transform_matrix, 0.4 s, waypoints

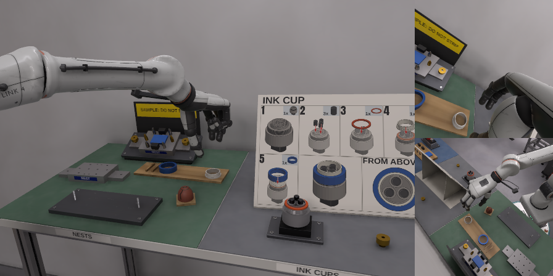R 696 45 1014, 22 0 -98, 97 12 22, 65, tips 21 23 177, 34 110 178, 9 110 178, -14 57 94, -30 55 84. Camera -6 -560 1350, 72 62 -33, 64 -77 -6
matrix: -0.115 0.969 0.218 0.696 0.993 0.117 0.003 0.045 -0.023 0.217 -0.976 1.014; gripper: 0.065; thumb: 0.021 0.023 0.177; index: 0.034 0.110 0.178; middle: 0.009 0.110 0.178; ring: -0.014 0.057 0.094; little: -0.030 0.055 0.084

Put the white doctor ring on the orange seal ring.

matrix: -0.032 0.965 0.262 0.725 0.999 0.030 0.014 0.069 0.005 0.262 -0.965 0.976; middle: 0.009 0.109 0.178; little: -0.030 0.055 0.085
